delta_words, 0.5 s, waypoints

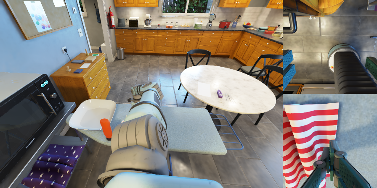R -18 673 574, 4 99 -9, 57 5 82, 0. L -547 461 -253, 0 100 0, 8 0 100, 120. Camera 1592, 0 62 78, 100 0 0

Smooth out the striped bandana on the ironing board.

R left 4 down 27 near 6 tipaway 3 cw 3 tipleft 3 open 1 L right 0
